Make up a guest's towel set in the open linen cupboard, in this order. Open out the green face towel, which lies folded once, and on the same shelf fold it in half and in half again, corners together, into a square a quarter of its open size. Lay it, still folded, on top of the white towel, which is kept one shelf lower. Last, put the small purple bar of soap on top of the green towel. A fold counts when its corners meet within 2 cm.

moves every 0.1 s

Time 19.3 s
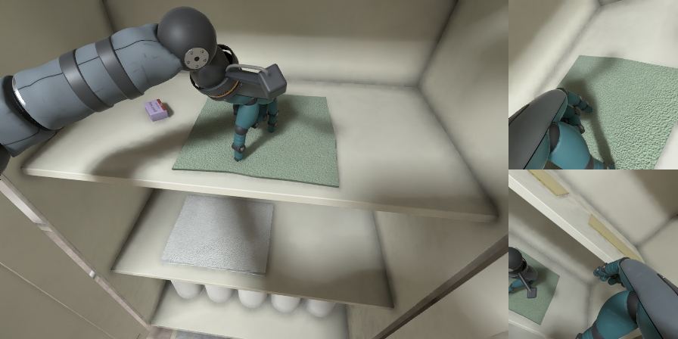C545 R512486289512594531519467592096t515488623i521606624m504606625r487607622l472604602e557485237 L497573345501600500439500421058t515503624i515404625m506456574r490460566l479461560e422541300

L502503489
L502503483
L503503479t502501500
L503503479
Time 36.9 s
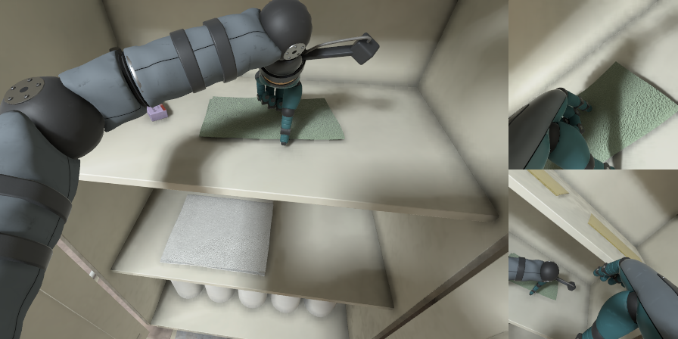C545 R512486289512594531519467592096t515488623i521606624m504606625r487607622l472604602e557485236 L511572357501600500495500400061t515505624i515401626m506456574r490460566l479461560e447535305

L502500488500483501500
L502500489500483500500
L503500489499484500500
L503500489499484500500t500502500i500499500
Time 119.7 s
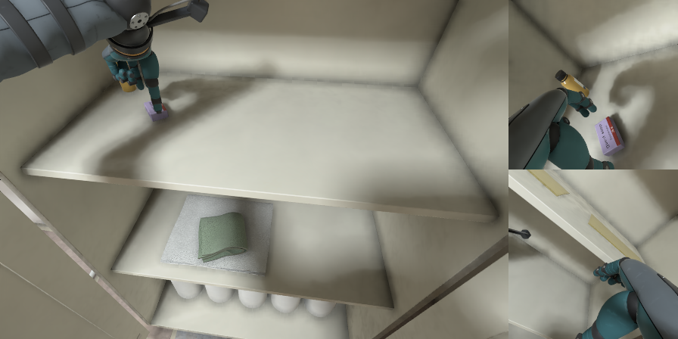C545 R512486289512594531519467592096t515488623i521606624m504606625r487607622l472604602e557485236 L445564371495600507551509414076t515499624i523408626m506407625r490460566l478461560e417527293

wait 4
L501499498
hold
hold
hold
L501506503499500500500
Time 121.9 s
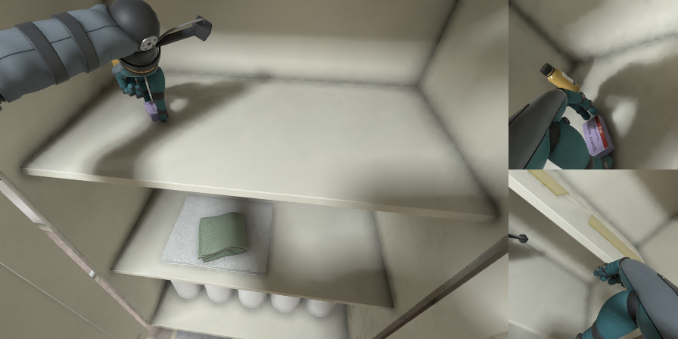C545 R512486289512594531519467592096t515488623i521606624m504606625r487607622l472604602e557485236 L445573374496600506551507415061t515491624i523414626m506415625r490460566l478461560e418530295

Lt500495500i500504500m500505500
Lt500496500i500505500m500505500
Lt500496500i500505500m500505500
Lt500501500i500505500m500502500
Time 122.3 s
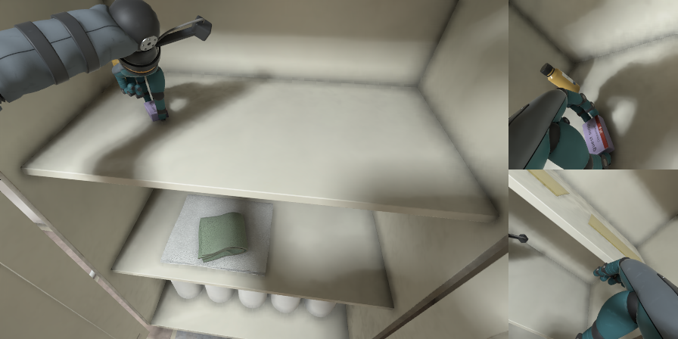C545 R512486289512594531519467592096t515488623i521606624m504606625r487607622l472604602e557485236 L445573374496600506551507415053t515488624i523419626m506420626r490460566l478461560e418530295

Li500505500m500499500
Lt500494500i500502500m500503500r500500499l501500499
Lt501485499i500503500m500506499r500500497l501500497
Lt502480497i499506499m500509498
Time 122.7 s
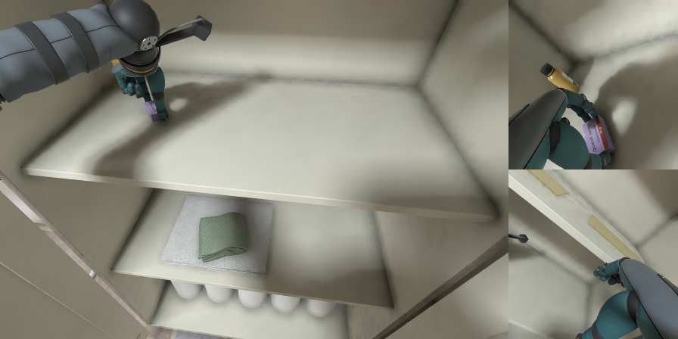C545 R512486289512594531519467592096t515488623i521606624m504606625r487607622l472604602e557485236 L445573374496600506551507415051t515486624i524420626m506420626r490460564l479461558e418530295

Li499507499r500500497l501500497
L501496498t501482497i499510498m500510497r500500497
L502491496r500500497l501500498
L503486494501501500500i500509499m500510498r500500497l500500498
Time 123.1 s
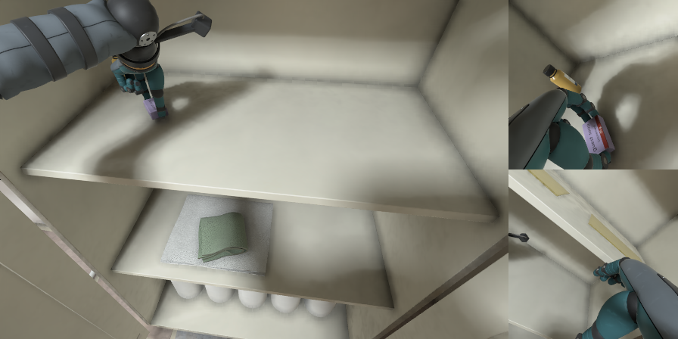C545 R512486289512594531519467592096t515488623i521606624m504606625r487607622l472604602e557485236 L445570373496600506551507414050t515486624i523421625m507421625r490460561l479461555e418530295

L503483493
L503483493r500499497l500500498e501490496
L503484493500501501500
L503487494
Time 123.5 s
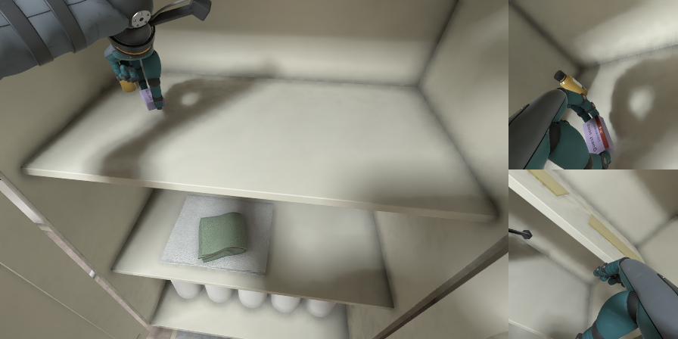C545 R512486289512594531519467592096t515488623i521606624m504606625r487607622l472604602e557485236 L446563370496600507550508414050t515486624i524421625m507421625r490459558l479461553e417526293

Lr500499498l500499499
hold
hold
L501499499501500500500r499499499l500499499
L502499497
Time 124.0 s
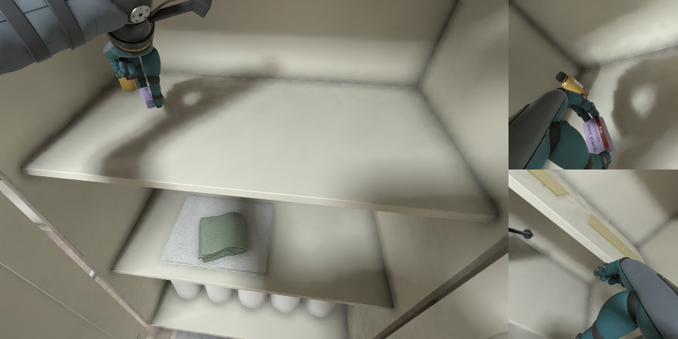C545 R512486289512594531519467592096t515488623i521606624m504606625r487607622l472604602e557485236 L446563370496600507550509414050t515486624i524421625m507421625r490458556l478459552e417526293

L510497488500502500500
L519495478500505500500
L525493471500506500500
L529492466500507500500
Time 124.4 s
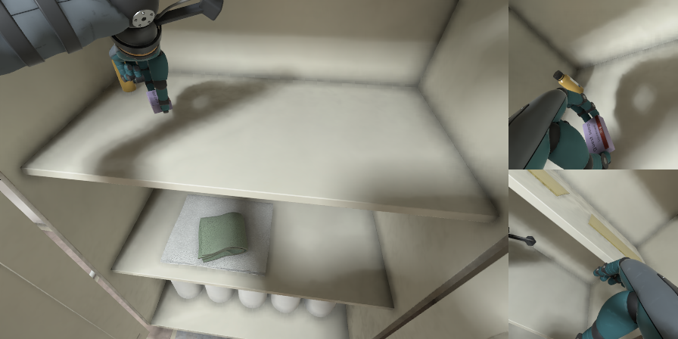C545 R512486289512594531519467592096t515488623i521606624m504606625r487607622l472604602e557485236 L453561362496600508545509411050t515486624i524421625m507421625r490458556l478459551e415524291

L532492462500508500500
L533492461500509500500e502490496
L534492461500509500500e505488497
L535493461499508500500e509489500
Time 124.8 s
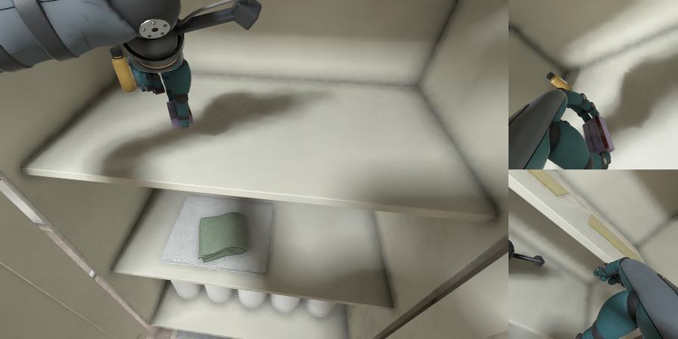C545 R512486289512594531519467592096t515488623i521606624m504606625r487607622l472604602e557485236 L467558346497599510533510406050t515486624i524421625m507421625r490458556l478459551e416520289

L535494461499508500500e511489501
L534496460500509500500e513489501
L535498460501509500500e515489502
L535501460501509500500e519489503
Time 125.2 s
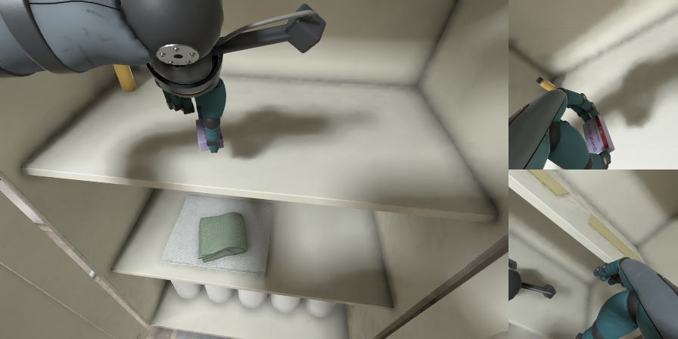C545 R512486289512594531519467592096t515488623i521606624m504606625r487607622l472604602e557485237 L482556329498599511520511403050t515486624i524421625m507421625r490458556l478459551e421515290

L534502461500509500500e522488503
L534503461500509500500
L534504461501509500500
L533505462502509500500
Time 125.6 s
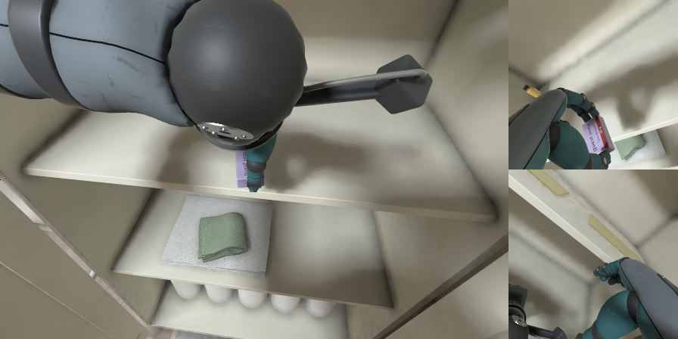C545 R512486289512594531519467592096t515488623i521606624m504606625r487607622l472604602e557485237 L497557312499599513507513401050t515486624i524421625m507421625r490458556l478459551e433510291

L530514465501508500500
L525526470501507500500
L516539481501505499500
L508547491501503499500e523513511
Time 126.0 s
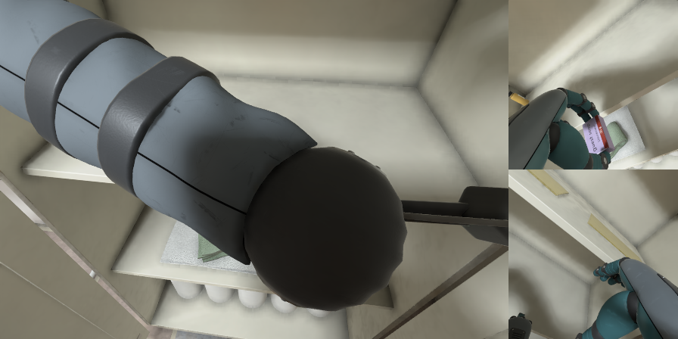C545 R512486289512594531519467592096t515488623i521606624m504606625r487607622l472604602e556485237 L508569300501599516497516401050t515486624i524421625m507421625r490458556l478459551e447509294

L503550496501502500500
L500550497502502500500
L498550498502501499500
L496550501502500499500
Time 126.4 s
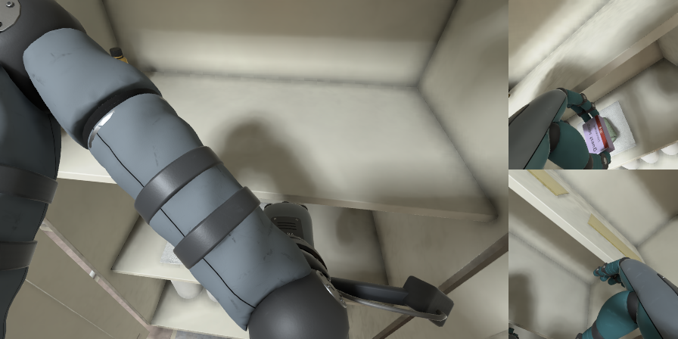C545 R512486289512594531519467592096t515488623i521606624m504606625r487607622l472604602e556485237 L508591299502598518494518402050t515486624i524421625m507421625r490458556l478459551e457518299

L493549504503499500500e520529510
L490548505503498500500e514536511
L488548506504498500500e503552515
L487548507504498500500e493563513
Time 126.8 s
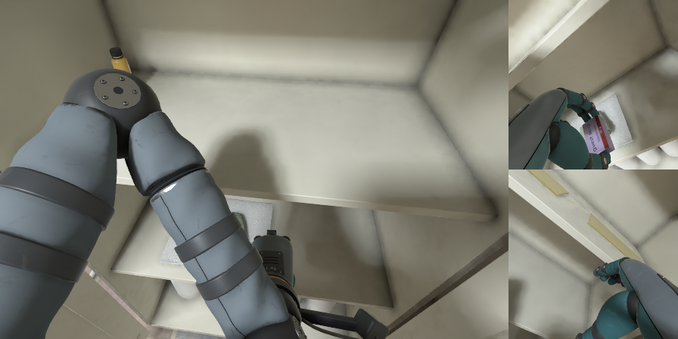C545 R512486289512594531519467592096t515488623i521606624m504606625r487607622l472604602e556485237 L504613301501597522496522403050t515486624i524421625m507421625r490458556l478459551e463536304

Re500500501 L487548507504498500500e487562508
L487547508504498500500e482557502
L485545512504498500500e473552498
L482541518503497499500e467543494
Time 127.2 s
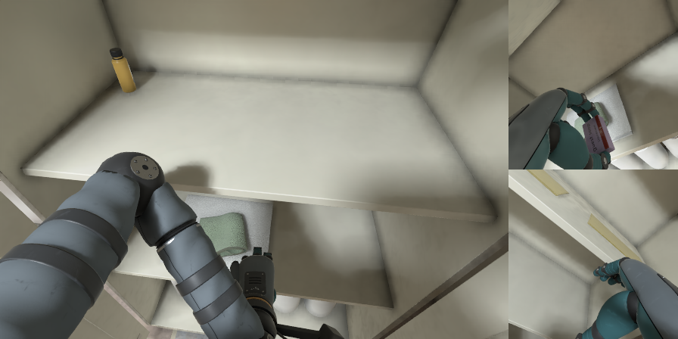C545 R512486289512594531519467592096t515488623i521606624m504606625r487607622l472604602e557485237 L499634306500596528499528404050t515486624i524421625m507421625r490458556l478459551e455562306

L477532526502497499500e459529493
L474522534501497500500e454517492
L472516539501497500500e453512489
L472512540501497500500e456509487
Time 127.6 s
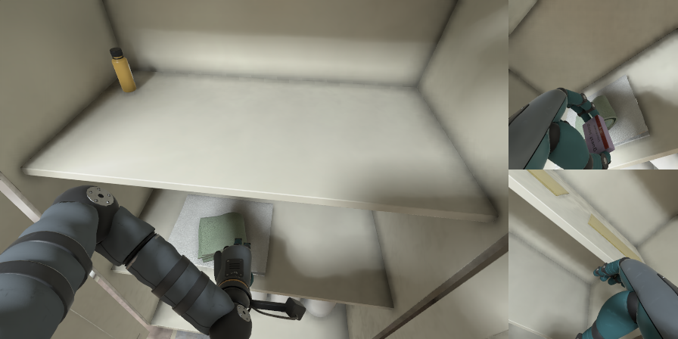C545 R512486289512594531519467592096t515488623i521606624m504606625r487607622l472604602e557485236 L488646320499596529504529404050t515486624i524421625m507421625r490458556l478459551e437572302

L471511540501497500500e465505488
L472510541500497499500e477498493
L473510540500497499500e485495496
L475510538500497499500e492496498
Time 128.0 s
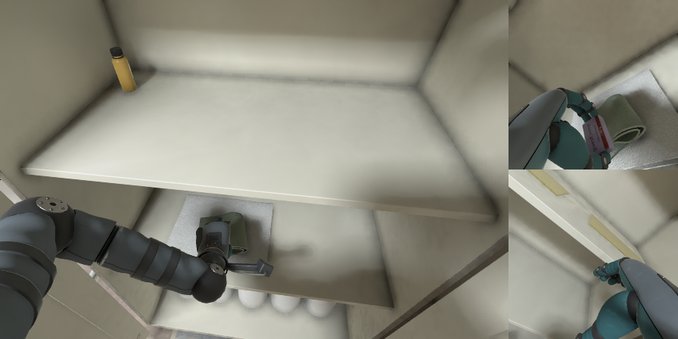C545 R512486289512594531519467592096t515488623i521606624m504606625r487607622l472604602e557485236 L475652338498596529508529405050t515486624i524421625m507421625r490458556l478459551e425572298

L478510533500497500500e496497499
L482508528499497500500e501499501
L488507521497498499500
L493507516496500499500
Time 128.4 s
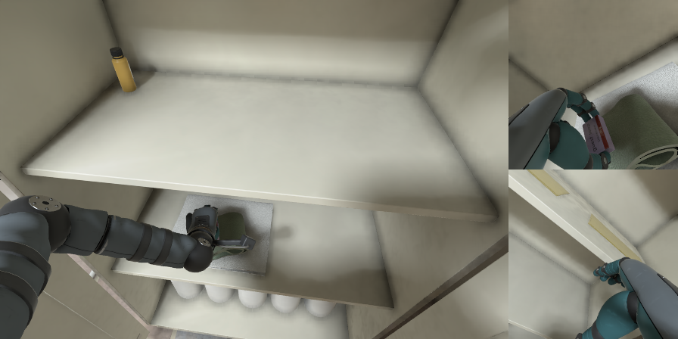C545 R512486289512594531519467592096t515488623i521606624m504606625r487607622l472604602e557485236 L467656351497597526512526404050t515486624i524421625m507421625r490458556l478459551e424571298

L496507512496500500500
L499505509497500500500
L500502504498500500500
L500500501
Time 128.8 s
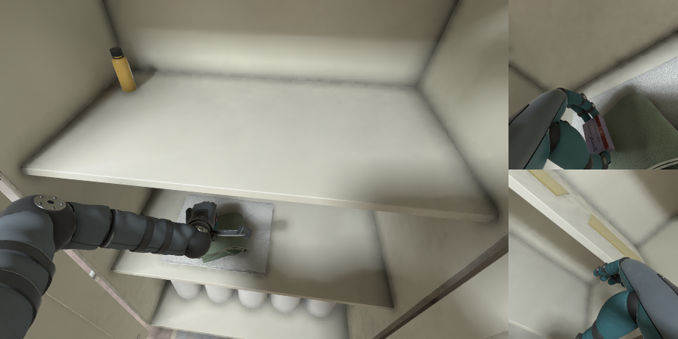C545 R512486289512594531519467592096t515488623i521606624m504606625r487607622l472604602e557485236 L466659355497598521512521403050t515486624i524421625m507421625r490458556l478459551e426572299

hold
hold
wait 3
L500500499
hold
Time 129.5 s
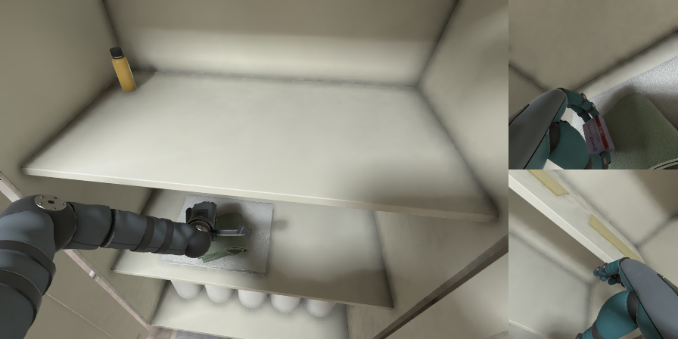C545 R512486289512594531519467592096t515488623i521606624m504606625r487607622l472604602e557485236 L466659355497598521512521403050t515486624i524421625m507421625r490458556l478459551e426572299

L500499499
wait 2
L500500500499500500500
L501503500497500499500
L502504501496500499500
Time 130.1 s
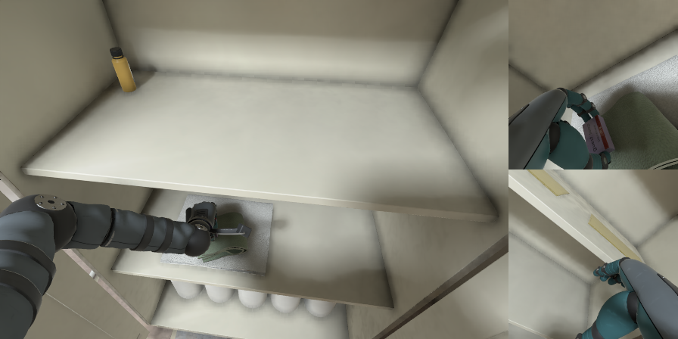C545 R512486289512594531519467592096t515488623i521606624m504606625r487607622l472604602e557485236 L466660355498598519512519403050t515486624i524421625m507421625r490458556l478459551e426572299

L501505501496500500500
L501504501496500500500
L502504500496500499500
L502504500497500499500
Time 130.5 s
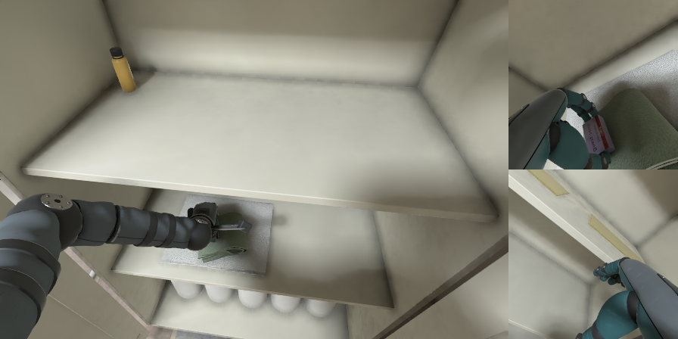C545 R512486289512594531519467592096t515488623i521606624m504606625r487607622l472604602e557485236 L467662356499599512512513402050t515486624i524421625m507421625r490458556l478459551e428572299

L501505500497500500500
L500505500
L500505499499500500500
L500504499
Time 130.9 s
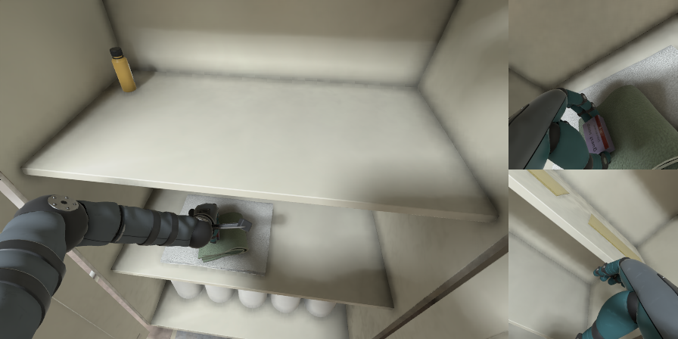C545 R512486289512594531519467592096t515488623i521606624m504606625r487607622l472604602e557485236 L467665356499600509512509401050t515486624i524421625m507421625r490458556l478459551e429573299

hold
hold
hold
L500499499
L500498499499500500500t501486499i499507500m499507499r500499500
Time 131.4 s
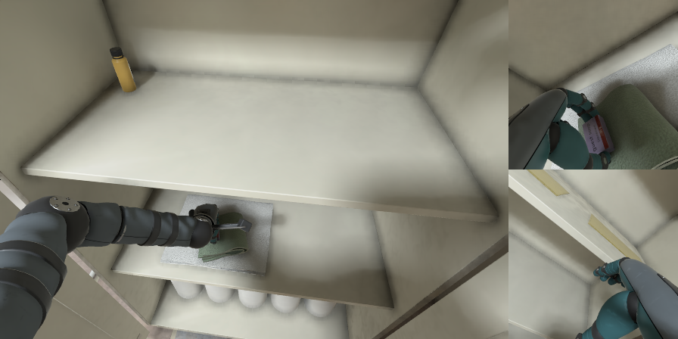C545 R512486289512594531519467592096t515488623i521606624m504606625r487607622l472604602e557485236 L467665356499600509512509401050t515486624i524421625m507421625r490458556l478459551e429573299

Lt500495500i500502500m500502500
Lt500501500i500499500m500499500r500501500
Lt500501500r500501500
Lt500502500i500498500m500498500
Lt500502500i500498500m500498500
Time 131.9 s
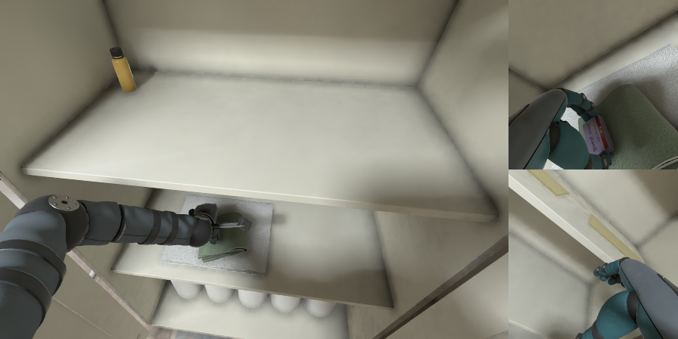C545 R512486289512594531519467592096t515488623i521606624m504606625r487607622l472604602e557485236 L467665356499600508512508401054t515488624i524419626m507419626r490458556l478459551e429573299

Lt500505500i500495500m500495500r500500501l500501501
Lt500508500i500493500m500492500r500502503l501502503
Lt500506500i500494500m500494500r500501506l501501505
Lr500501504
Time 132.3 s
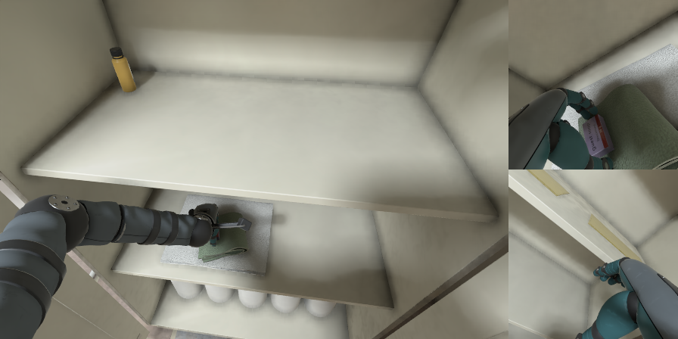C545 R512486289512594531519467592096t515488623i521606624m504606625r487607622l472604602e557485236 L466665356499600508512508401068t515495624i524412626m507411626r490460560l479461554e429573299

L501498499r500500503l500500502
L501491498503500501500t500501500r500500502l500500502e500495502
L500483496507499501500r500500502
L500478489509500501500r500500502l500500502
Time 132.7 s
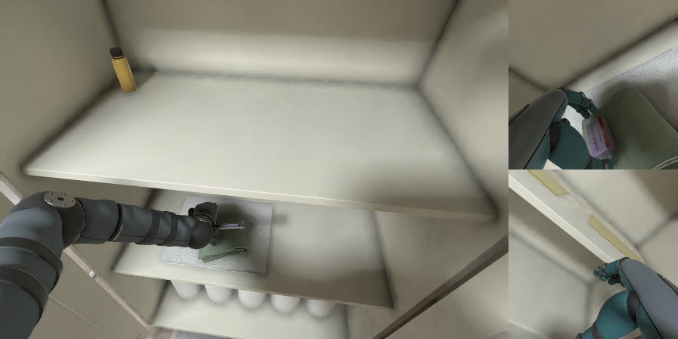C545 R512486289512594531519467592096t515488623i521606624m504606625r487607622l472604602e557485236 L467661355498599513513513402070t515496624i524411626m507411626r490460563l478461557e428571299

L499477479511500502500r500500502
L499480468511500502500r500500502l501500501
L499485458510499501500l501500501
L499489455508498501500
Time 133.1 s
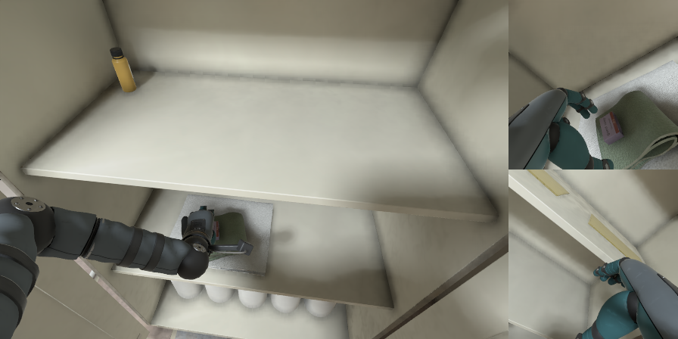C545 R512486289512594531519467592096t515488623i521606624m504606625r487607622l472604602e557485236 L466652343496596529513529405070t515496624i524411626m507411626r490460566l479461559e420571296

L499491456505498501500
L499494461503498501500
L499496467503498501500
L500497474
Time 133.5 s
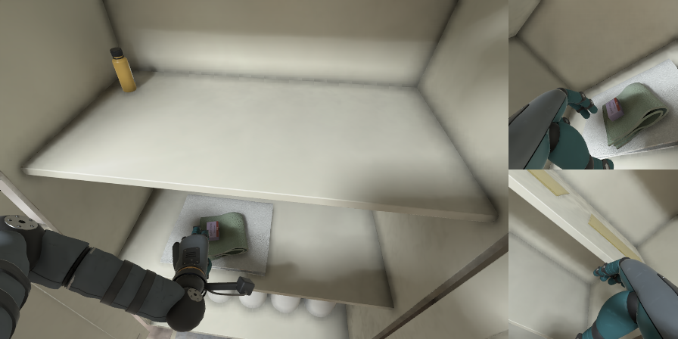C545 R512486289512594531519467592096t515488623i521606624m504606625r487607622l472604602e557485237 L465649326494593535515536408070t515496624i524411626m507411626r490460566l479461559e417576293

L500497480501499500500
L500497485501499500500e497509493
L500498488e496509492
L500499493
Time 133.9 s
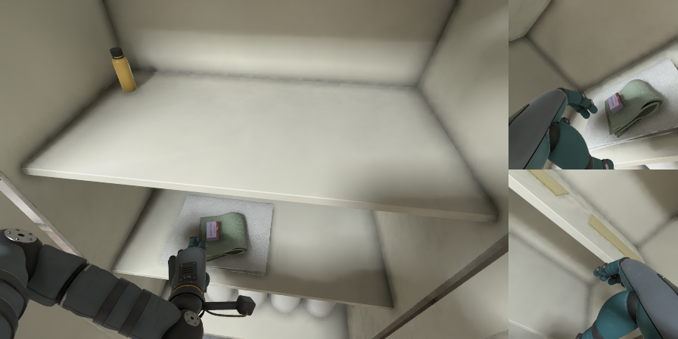C545 R512486289512594531519467592096t515488623i521606624m504606625r487607622l472604602e557485237 L465648320494593536516537408070t515496624i524411626m507411626r490460566l479461559e415579290

hold
hold
hold
hold
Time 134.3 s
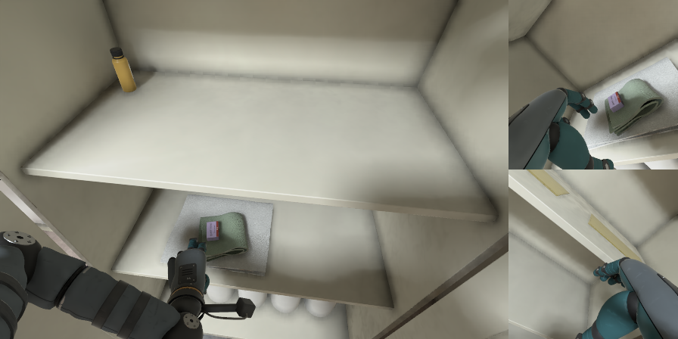C545 R512486289512594531519467592096t515488623i521606624m504606625r487607622l472604602e557485237 L465648319494593536516537408070t515496624i524411626m507411626r490460566l479461559e415579290

hold
hold
hold
hold
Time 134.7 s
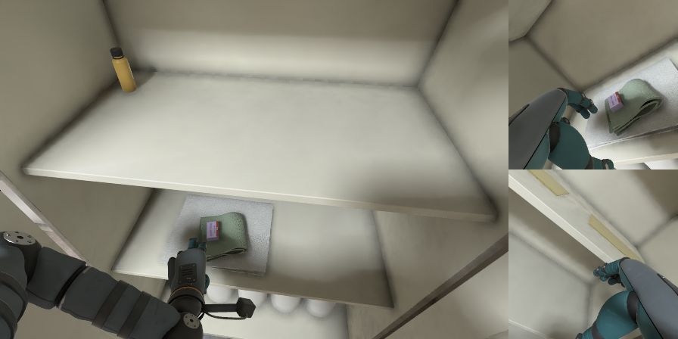C545 R512486289512594531519467592096t515488623i521606624m504606625r487607622l472604602e557485237 L465648319494593536516537408070t515496624i524411626m507411626r490460566l479461559e415579290

done
